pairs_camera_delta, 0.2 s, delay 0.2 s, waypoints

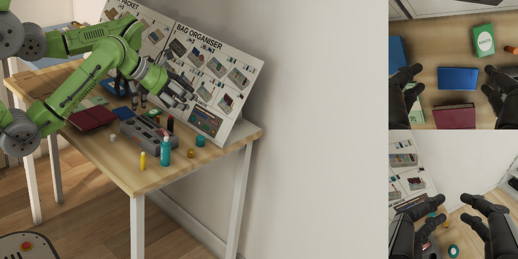R -19 -89 1365, 77 43 47, 21 53 -82, 23, tips 18 -20 146, 18 19 147, -18 20 146, -18 -20 146. L -220 -107 1694, -6 85 53, 58 46 -67, 98, tips 18 57 147, 18 -57 147, -18 -57 146, -18 57 146. Base. Camera 878, 6 -85 -53

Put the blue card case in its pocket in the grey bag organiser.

R: position x=+0 y=+0 z=-1 grip=+1 thumb thumb_x=+0 thumb_y=+1 thumb_z=+0 index index_x=+0 index_y=+0 index_z=+0 middle middle_x=+0 middle_y=+0 middle_z=+0 ring ring_x=+0 ring_y=+0 ring_z=+0 | L: position x=+1 y=+8 z=+4 rotation rx=+0.1 ry=+0.1 rz=-0.2 grip=+1 thumb thumb_x=+0 thumb_y=+0 thumb_z=+0 index index_x=+0 index_y=+0 index_z=+0 middle middle_x=+0 middle_y=+0 middle_z=+0 ring ring_x=+0 ring_y=+0 ring_z=+0 | base forward=+0 left=+0 turn_left=+0.0
